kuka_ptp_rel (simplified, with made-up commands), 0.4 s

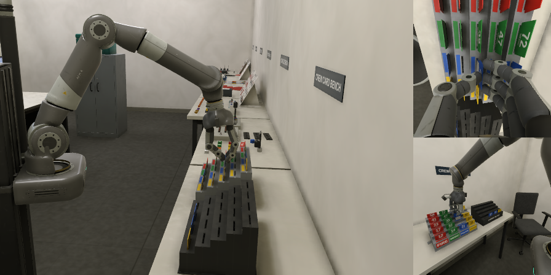R joints -11 23 -16 97 -12 57 -1, 664 -36 156, 21 -7 -97, 92 -32 22, 0, tips 0 -12 175, 30 9 178, 0 9 178, -30 8 178. Torso joints 655. Base. Camera 248 -1273 567, 26 93 -26, 97 -26 2

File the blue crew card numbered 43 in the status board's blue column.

PTP_REL {A1 -5.45, A2 -3.30, A3 -3.11, A4 11.91, A5 -0.85, A6 -21.70, A7 14.09}
